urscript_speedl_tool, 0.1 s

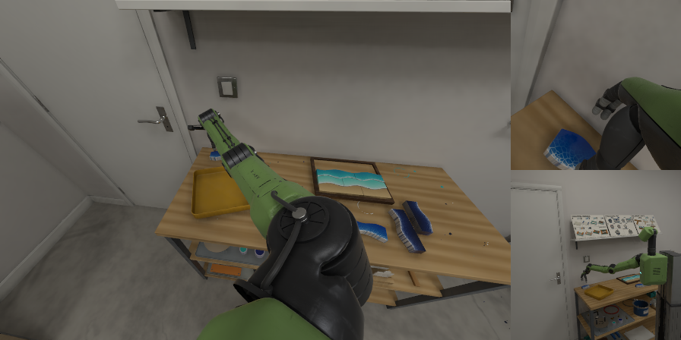R -210 540 717, -1 100 0, -9 0 100, 72, tips 15 3 125, 23 90 126, 7 90 125, -10 40 66. Base. Head -57 46. Camera 1479, 0 72 70, 100 0 0

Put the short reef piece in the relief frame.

speedl(in_tool([-0.001, 0.001, 0.082, 0.00, 0.00, 0.00]), a=5)
rq_move(64)
set_thumb([0.000, 0.000, 0.000])
set_index([0.000, 0.000, 0.000])
set_middle([0.000, 0.000, 0.000])
set_ring([0.000, 0.000, 0.000])
set_base([0.000, 0.000, 0.00])
set_head([0.00, 0.00])
